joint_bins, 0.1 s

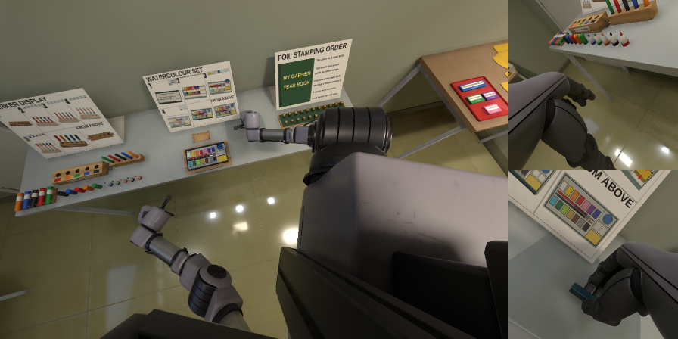R joints -16 32 79 -6 -50 79, 328 -586 26, 0 0 -100, 46 -89 0, 7, tips 15 36 124, 21 58 125, 5 57 125, -11 40 61, -27 38 55. L joints 34 -17 40 154 40 -160, 622 -23 60, 0 0 -100, -100 0 0, 96, tips 15 12 123, 26 -105 124, 5 -106 125, -16 -106 122, -40 -102 103. Torso joints 653. Base. Camera 170 -51 887, 6 -31 -95, -98 -19 0

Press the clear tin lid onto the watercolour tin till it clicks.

126 131 139 131 119 128 0 128 128 128 128 128 128 128 128 128 128 128 128 128 129 127 128 128 128 128 128 128 255 128 128 128 128 128 128 128 128 128 128 128 128 128 128 128 128 128 128 128
